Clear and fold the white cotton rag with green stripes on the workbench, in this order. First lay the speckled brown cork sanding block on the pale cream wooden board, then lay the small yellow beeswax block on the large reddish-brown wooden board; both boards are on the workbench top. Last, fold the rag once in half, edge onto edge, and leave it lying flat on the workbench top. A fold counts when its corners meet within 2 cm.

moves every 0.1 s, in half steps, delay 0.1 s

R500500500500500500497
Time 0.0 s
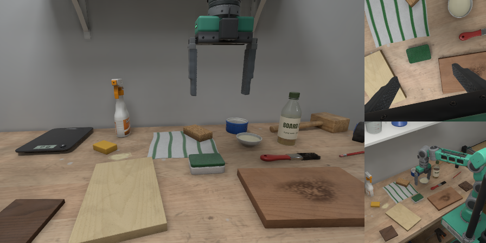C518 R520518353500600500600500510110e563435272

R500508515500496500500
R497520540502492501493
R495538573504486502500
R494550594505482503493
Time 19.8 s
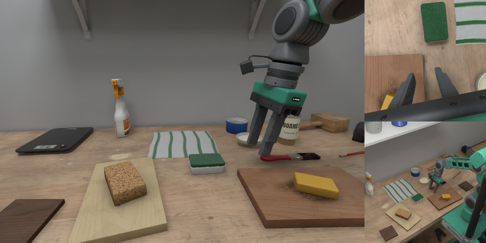C518 R543551352485599506477491597042e568438269

R449512549501460487496
R449512549501460487500
R446512550501458489496
R445512547500458491500
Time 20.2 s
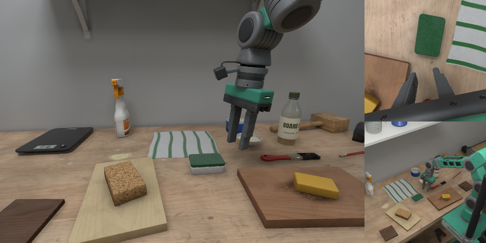C518 R534553361492600503450494587034e563441281

R447510548498460490500
R455508541500468491500
R466506531499474493500
R483504514
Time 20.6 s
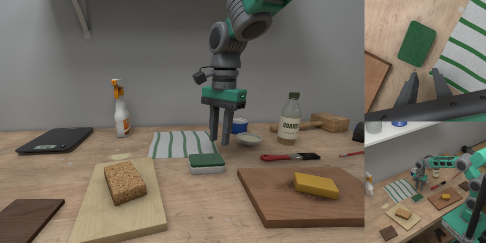C518 R524555370498600500429499571030e556446293

R493500506500494500503
R500500500
hold
R502500501500500500495
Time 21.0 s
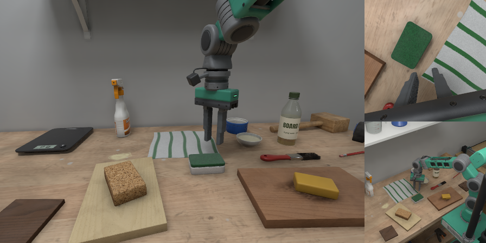C518 R522556372500600499425500566033e554447295

hold
hold
R500500500500502500505
hold
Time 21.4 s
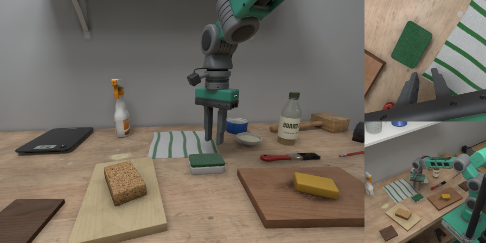C518 R522556372500600499425500566028e554447295

hold
R508516506
R514534513
R517550517
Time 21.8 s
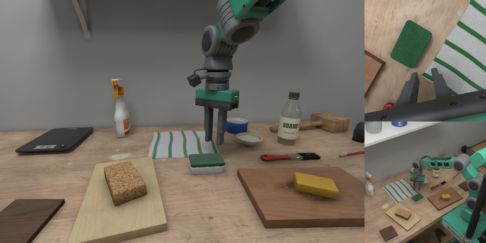C518 R523557373500600499425500567028e554448295

R515552516
R509546509
R506536505
R501524503
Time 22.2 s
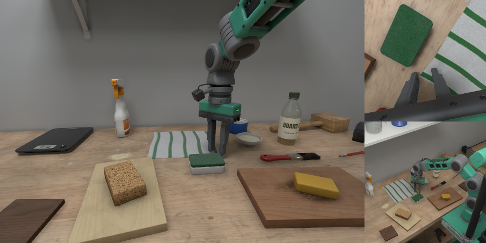C518 R525567375500600499425501567028e554451300

R500516500
R500508500
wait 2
R500506500500500500497
hold
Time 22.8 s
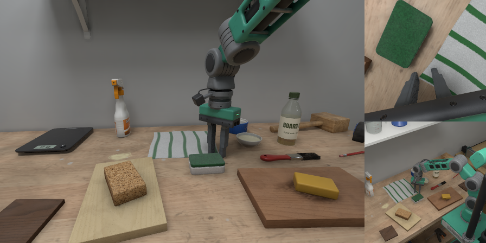C518 R525569376500600500425500566028e553452301

hold
R501506498500500500496
R501506498500500500508
R501506498499500497497
hold
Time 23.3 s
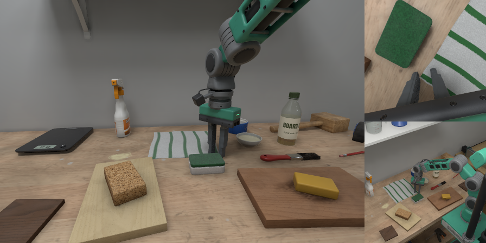C518 R525569376499600500425499566024e554452301

hold
R501506498500500500496
hold
R503506497500500500497
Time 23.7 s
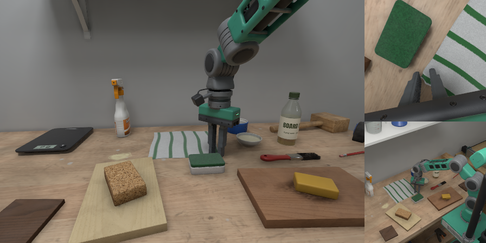C518 R525569376500600500425500566020e553452301

hold
R503506497498500499497
hold
R501506498498500499497
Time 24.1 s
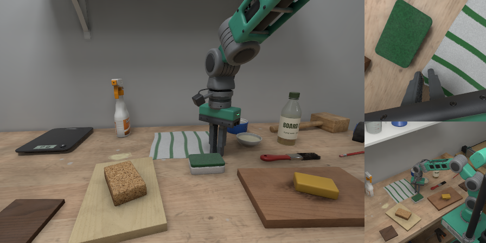C518 R525569376500600500425499566014e553452301

hold
R502506496498500499497
hold
R502506496500500500497
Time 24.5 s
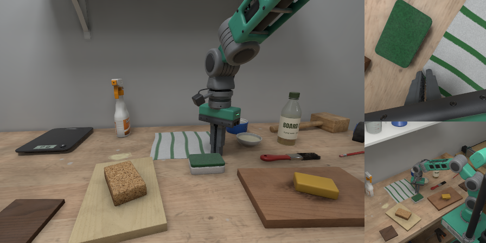C518 R525569376500600500425500566007e553452301

hold
hold
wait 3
R500488515
R497470534
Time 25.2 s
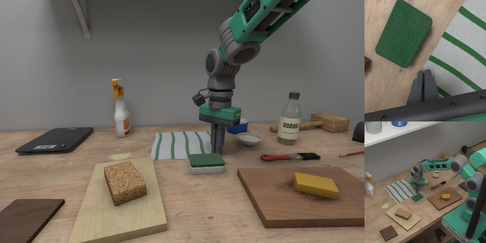C518 R525569376499600501425499566002e554452301

R495456568500504500500
R494454585500510500500
R494464594502518501500
R496474591503524499500
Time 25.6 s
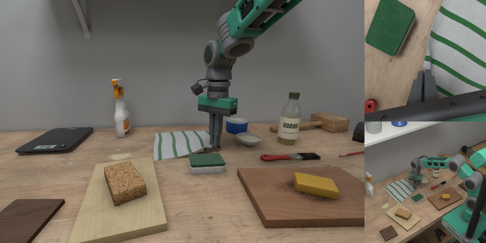C518 R524562386499600500427499568002e553455306

R499484579504532500500
R500486571505536503500
R503486561505538503500
R504482557505538503500
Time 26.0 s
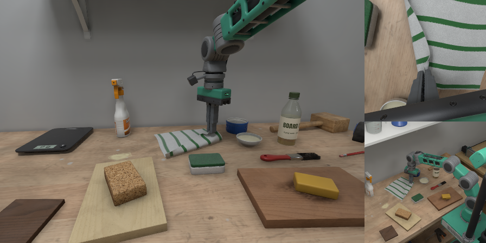C518 R524558402500600502441498581002e551463315

R505482555505538503500
R507480552505536503500
R507480543504530502500
R504484529504522502500
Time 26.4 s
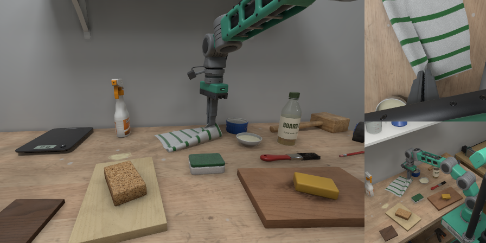C518 R525555412499600505463495593002e551469321

R502492514
R501496507502504501500
hold
R500502500
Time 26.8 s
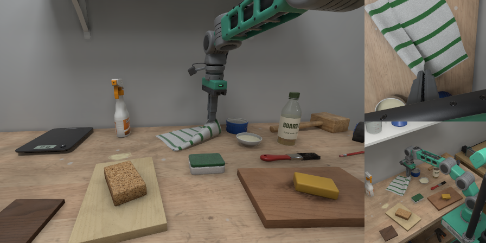C518 R526552416499600507472493596002e552471323

hold
hold
R500500500
hold
hold
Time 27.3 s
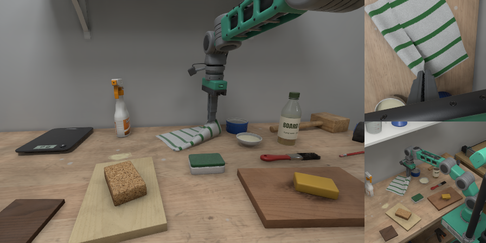C518 R526552416499600507472493596002e552471323

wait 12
R495512515504508502500
R489526533507514503500
R485540546511522505500
R484544550515524507500
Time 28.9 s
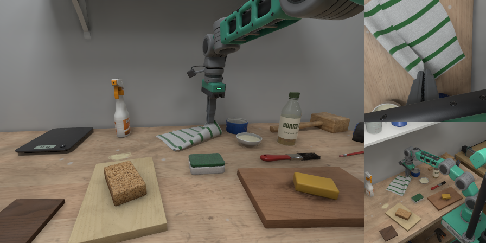C518 R525556420498600509478491597002e551473324

R488542541517528510500
R489538528517528510500
R495530515514524509500
R496524509510518507500
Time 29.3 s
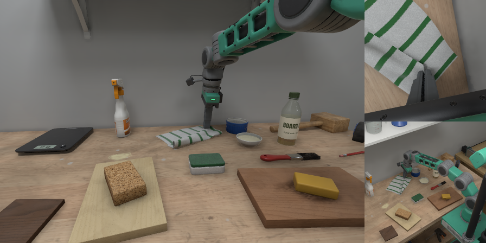C518 R523564427495598519496480598002e551477326

hold
R501504503
R500498500502500501500
hold
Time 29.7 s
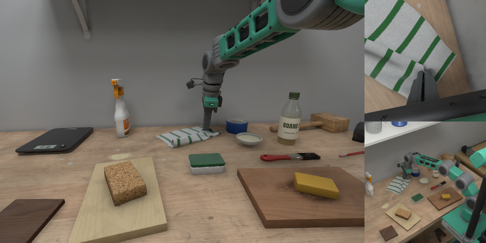C518 R523566428494597523502477597002e551477325

R500500500
hold
R500502500500500500510
hold
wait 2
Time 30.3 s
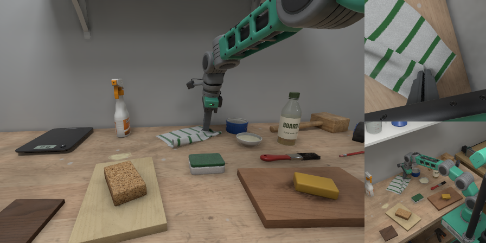C518 R522566428494597523502477597002e551476325

hold
hold
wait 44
R503500503
R502504510
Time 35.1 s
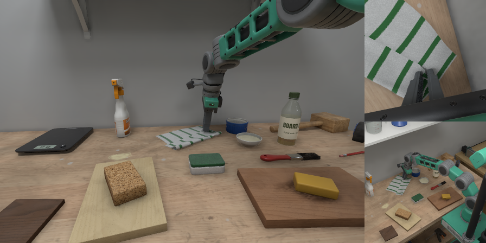C518 R522566428494597523502477597012e551476325

R503504517
R502500519
R503494521
R506496520
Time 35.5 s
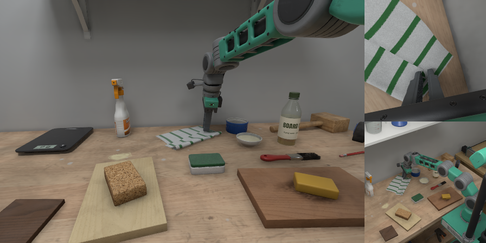C518 R523566430494597523502477597012e551479327

R506504520
R502510519
R500510513
hold
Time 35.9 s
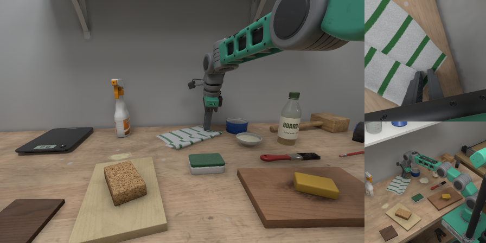C518 R524567434494597523502477597012e551484329

hold
R500502500
R500490500
R500466496
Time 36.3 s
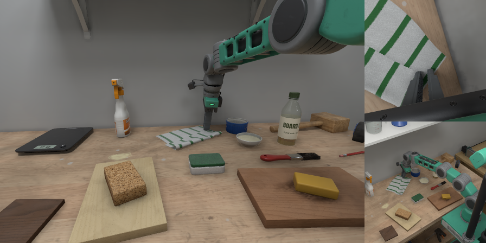C518 R524567435494597523502477597012e551485330

R490448484498500499506
R471444462495502497500
R450458442490502498507
R432474424488502497500
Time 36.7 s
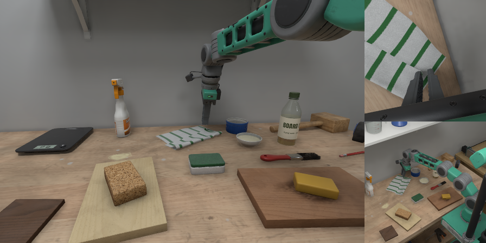C518 R521559430495597522503479598015e550480328

R421488417486500496504
R419494414486500496500
R420494416484502497505
R422494415484502497500
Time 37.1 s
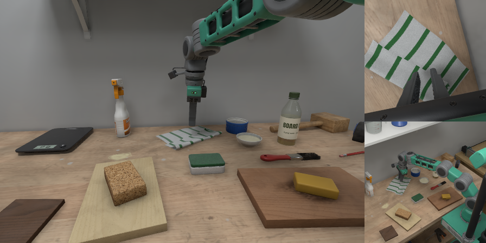C518 R506556415497599514503486599027e544473322

R420492416484502497504
R422496420486502498500
R430498428486502498500
R445500439488500497500
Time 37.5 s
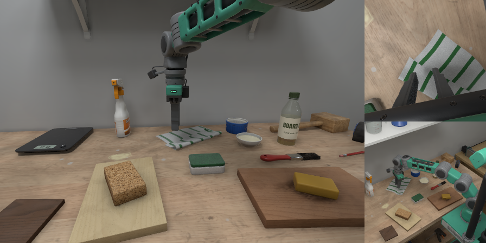C518 R491555400499600504504496600032e537471317

R463502461
R483500479
R496500494497500501505
hold
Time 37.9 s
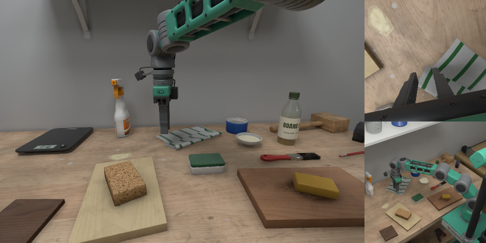C518 R484555393500600501504499600032e533472315

hold
hold
hold
R500500500500500500497
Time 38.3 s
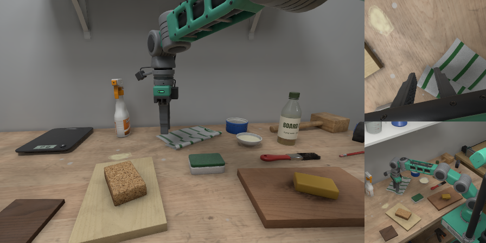C518 R484555393500600500504500600037e533472316

hold
hold
R504518502500500500509
R507536503500498500504
R509552504
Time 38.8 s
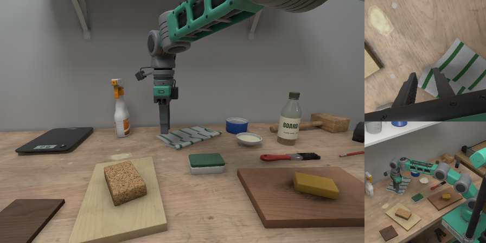C518 R484556393500600500504500600034e533472316

R507550508502498501500
R505544504
R503532503
R502522501
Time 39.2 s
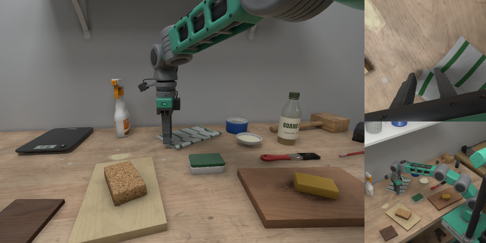C518 R486565394500600500503500600038e533475317

R500514500
R500508500
hold
hold
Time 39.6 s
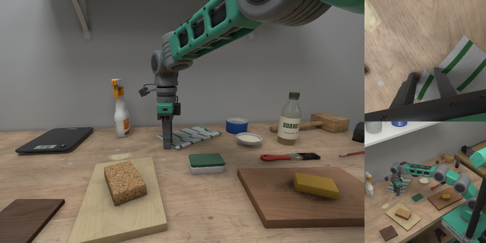C518 R486568394500600500503500600038e533476317

R500500500500500500497
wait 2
R500500500500498500508
hold
R500500500500500500497
hold
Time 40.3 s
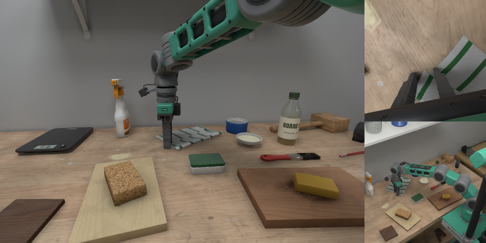C518 R486568394500600500502500600036e533476317

hold
R500500500500500500508
hold
R500500500500500500497
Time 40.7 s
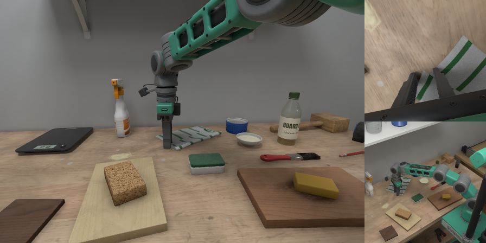C518 R486568394500600500503500600032e533476317

hold
hold
hold
R500500500500500500497
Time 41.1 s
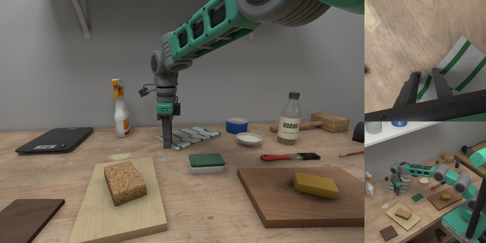C518 R486568394500600500503500600029e533476317

hold
R500500500500500500497
hold
R500500500500500500497
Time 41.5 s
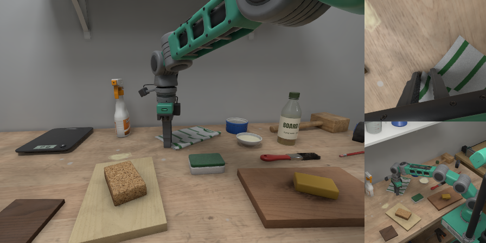C518 R486568394500600500503500600023e533476317

hold
R500500500500500500497
hold
R500500500500500500497
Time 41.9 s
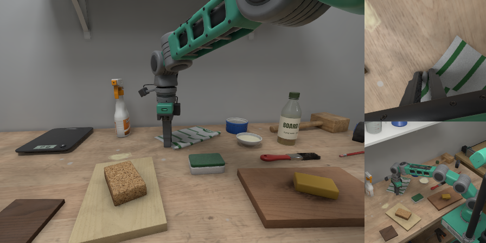C518 R486568394500600500503500600017e533476317

hold
R500500500500500500497
hold
R501500498500500500497
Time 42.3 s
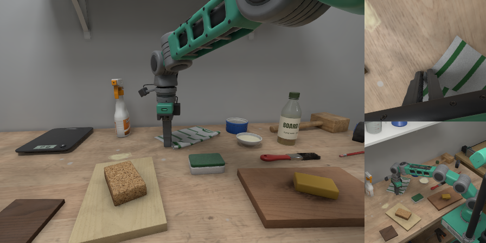C518 R486568394500600500503500600011e533476317

hold
R500502500500500500497
hold
hold
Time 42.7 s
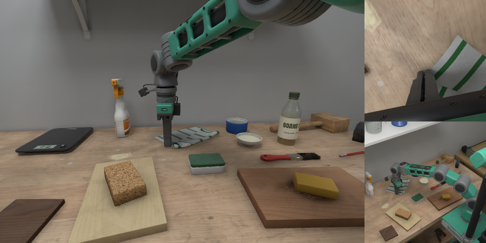C518 R486568394500600500503500600003e533476317

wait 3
R492490512503502503500
R485480524506506505500
R476478542512508508500
R472484551514510509500
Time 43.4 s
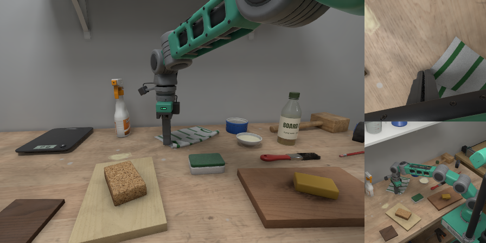C518 R484567396499600502504498600003e533477318

R469490558513510510500
R469492556513512510500
R471498553513510510500
R471500548513508510500
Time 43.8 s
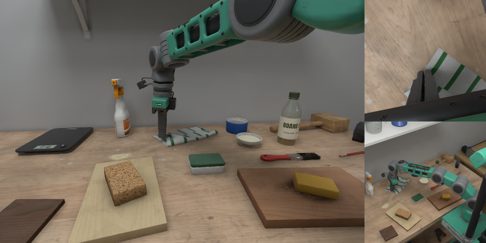C518 R479564406493599510511490599003e532482321

R472504546511508510500
R474504545511508510500
R478510538508508506500
R484512530506506505500
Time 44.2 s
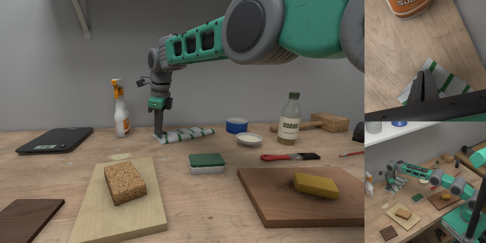C518 R474565415489598518518484597003e530491324

R491512515
R497504507
R499498502502500501500
hold
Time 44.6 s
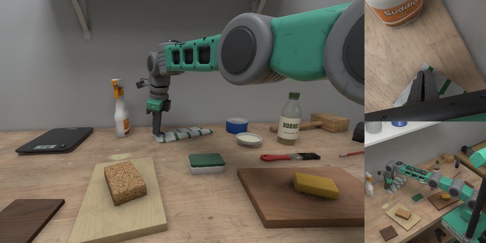C518 R472566419487597521520482596003e529497325

hold
R500500500
R497500501501502503500
R494498504504506506500
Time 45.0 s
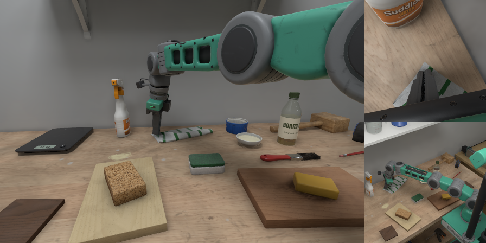C518 R472567419487597521520482596003e529497325

R490496507507512510500
R489498506509518513500
R486498507509518513500
R490496507508514510500
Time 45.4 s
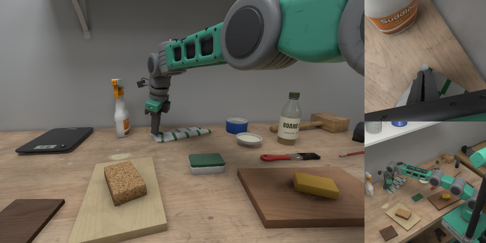C518 R470566420483595527530479593003e530491323

R493498506506510507519
hold
hold
hold
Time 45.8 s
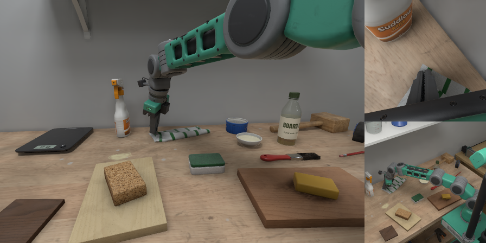C518 R469566421480593531536477590003e530487322

hold
hold
hold
hold
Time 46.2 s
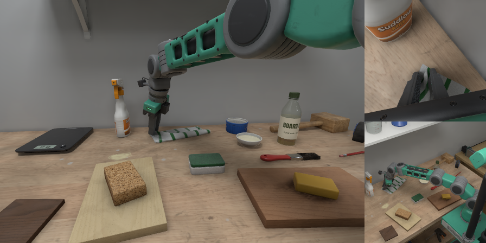C518 R469566421480593531536477590022e530487322

R503486499
R504460495
R512444497499504502500
R522448499497512501504
R532466506495524502500
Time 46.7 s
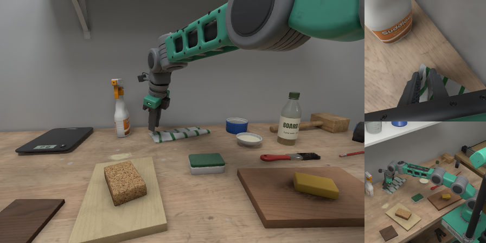C518 R470560420480593531537477590022e531483321

R539480511494534504500
R544492514494538504500
R548498516494542504500
R548500516494542504500
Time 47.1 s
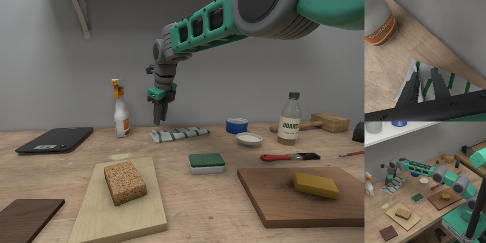C518 R477555422484594532554481582026e533480320

R550500516494542504500
R550498516496542505505
R550498516496542505500
R549500514497542505503
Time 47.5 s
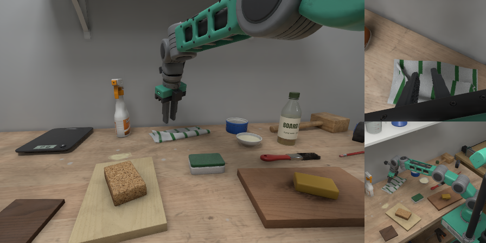C518 R486555425490594532575486565026e535480321

R550498516497542505500
R550496516498542504500
R549496518498540504500
R547498517498542504503
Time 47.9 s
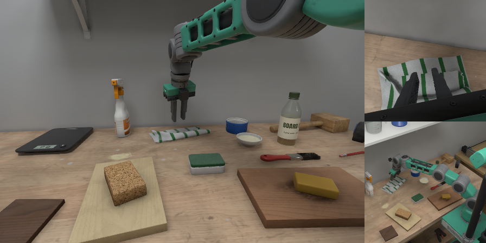C518 R495555428495595532590490542029e537480322

R550498516500542504500
R550498516500542504504
R551498515502542505500
R550500516502542505500
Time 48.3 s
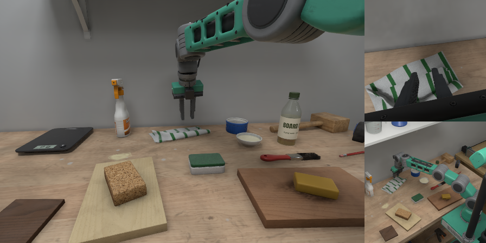C518 R504554431501595532599494516032e538482324

R549500518503542503500
R549498518503540503503
R549496518505542504500
R544496514505536504500
